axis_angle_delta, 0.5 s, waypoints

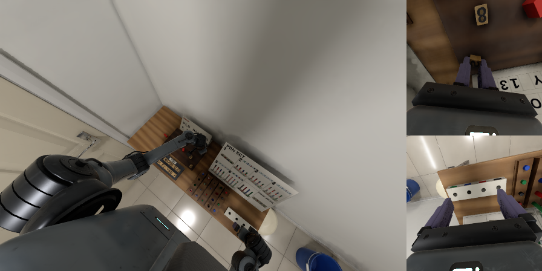R 160 -260 139, 0 0 -100, 0 100 0, 94. L 392 197 31, 1 0 -100, 41 91 0, 21. Base. Head 37 69. Camera 205 34 971, 29 22 -93, 60 -80 0

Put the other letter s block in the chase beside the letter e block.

right position: 0.0 0.0 0.0
left position: -3.1 3.3 6.1; rotation: 0.08 0.00 1.00 19.8; gripper: 1.2
base: 0.0 0.0 0.0
head: -0.1 0.0
